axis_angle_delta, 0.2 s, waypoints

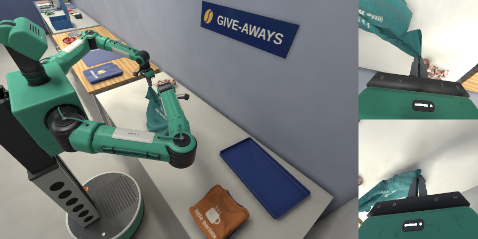R 566 -213 243, 25 1 -97, -44 -89 -12, 4. L 626 167 245, 14 1 -99, -10 100 0, 2. Base. Camera 112 -840 950, 44 58 -69, 79 -61 0

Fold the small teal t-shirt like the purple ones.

right position: 2.7 -1.3 3.1; rotation: -0.35 -0.08 0.94 6.1; gripper: 0.6
left position: 0.9 -0.4 3.0; rotation: 0.14 -0.90 -0.41 2.5; gripper: 0.0
base: 0.0 0.0 0.0
